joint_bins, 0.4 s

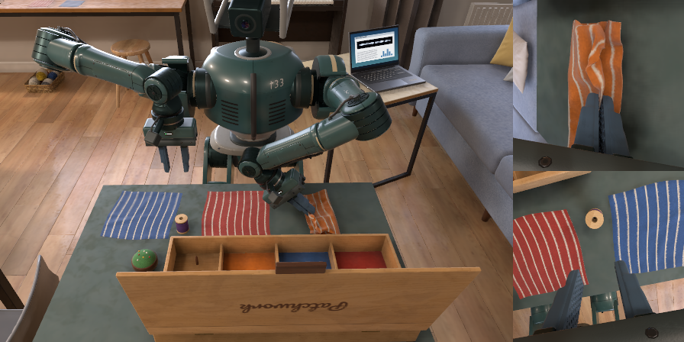R joints 143 50 -119 127 -56 83 -114, 324 -187 183, 0 0 -100, 0 -100 0, 35. L joints 107 5 -121 119 -82 104 -82, 315 146 25, 13 73 -67, -12 -66 -74, 3. Torso joints 255. Base. Camera 1060 -9 746, -79 1 -62, 2 100 0

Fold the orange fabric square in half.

128 129 128 128 128 128 128 80 137 122 130 125 138 125 126 52 128 128 128 128
